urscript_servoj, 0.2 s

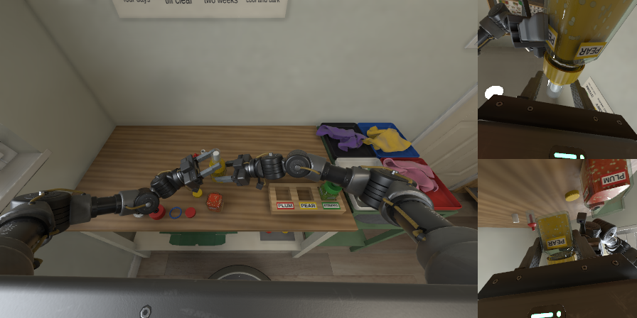R joints 52 24 -79 97 -25 -7 54, 503 76 117, 17 88 -44, -98 19 -1, 58. L joints 44 42 -95 95 39 34 60, 504 92 196, 32 -88 34, 94 35 0, 54. Torso joints 790. Base. Camera 126 1 679, 62 1 -79, 2 -100 0
servoj([0.9095, 0.4228, -1.3713, 1.6950, -0.4443, -0.1218, 0.9492]) # right
rq_move(121) # right
servoj([0.7656, 0.7336, -1.6557, 1.6518, 0.6836, 0.5907, 1.0533]) # left
rq_move(129) # left
set_torso([0.790])
set_base([0.000, 0.000, 0.0000])

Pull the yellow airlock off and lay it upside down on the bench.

servoj([0.9087, 0.4241, -1.3706, 1.6973, -0.4423, -0.1212, 0.9485]) # right
rq_move(151) # right
servoj([0.7704, 0.7261, -1.6544, 1.6552, 0.6759, 0.5785, 1.0487]) # left
set_base([0.000, 0.000, 0.0001])
